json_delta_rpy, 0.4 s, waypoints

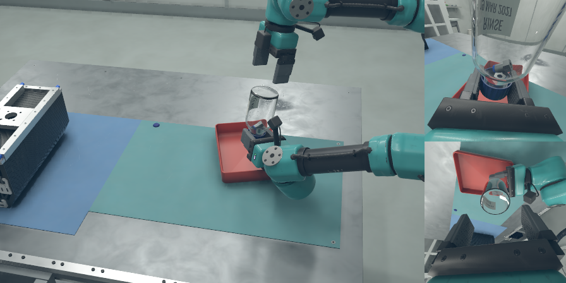R 840 -156 289, 16 9 -98, -50 87 0, 88. L 873 -141 100, 50 -87 0, -85 -49 -19, 46. Camera 862 901 881, 9 -79 -61, -100 -9 -4

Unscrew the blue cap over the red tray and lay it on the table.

{"right": {"position": {"x": 16.1, "y": 3.9, "z": -78.2}, "rotation": {"roll": 1.4, "pitch": 1.9, "yaw": -1.4}}, "left": {"position": {"x": 0.0, "y": -0.1, "z": 0.5}, "rotation": {"roll": -0.1, "pitch": 0.0, "yaw": 0.0}, "grip": 0.38}}
